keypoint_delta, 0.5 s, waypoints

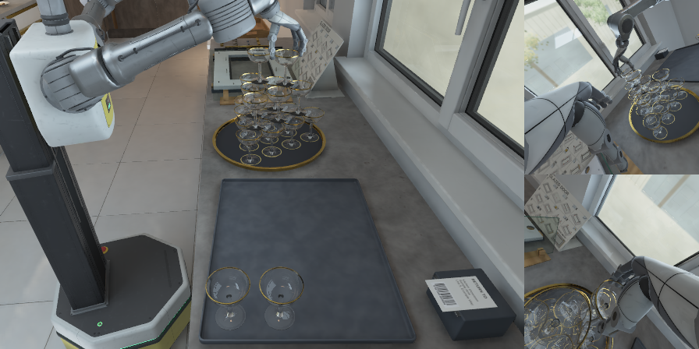R 77 372 1231, 1 100 1, 91 -1 41, 75, tips 11 4 134, 25 93 136, 6 98 136, -11 97 131. L -211 320 1480, 28 95 -13, -87 31 38, 104, tips 9 10 133, 25 -112 135, 6 -113 135, -11 -113 131. Base. Camera 704, 0 58 81, 100 0 0

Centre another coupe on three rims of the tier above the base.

R499504499515501505488500493t496510500i499494500m500497500r500497500 L500500499i500500500m500500500 B500500500
